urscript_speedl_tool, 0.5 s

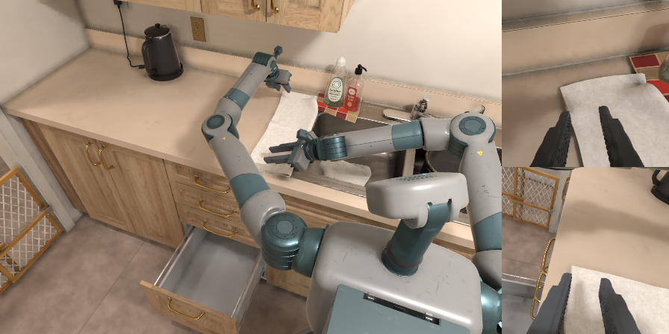R 53 831 878, -70 54 46, 42 -21 88, 36. L 124 831 1290, 35 76 55, 89 -8 -45, 36. Camera 1834, -1 71 70, 100 2 0

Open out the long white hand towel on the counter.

speedl(in_tool([0.013, -0.013, 0.070, 0.02, 0.08, -0.06]), a=5) # right
rq_move(184) # right
speedl(in_tool([0.025, -0.038, 0.030, 0.02, 0.13, -0.24]), a=5) # left
rq_move(184) # left
